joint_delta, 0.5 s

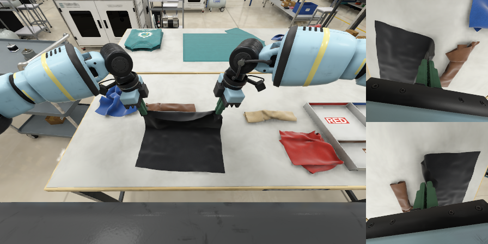R joints 123 32 -109 94 -77 70 141, 524 -133 967, 1 14 -99, -99 -12 -3, 3. L joints 103 35 -84 92 88 -84 -34, 534 150 952, 1 -14 -99, 100 0 1, 3. Torso joints 452. Base. Head 0 52. Camera 162 0 1359, 62 0 -79, 0 -100 0

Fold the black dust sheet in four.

R488530489609509501581503 L479529485561538489512503 B500500500 E500500
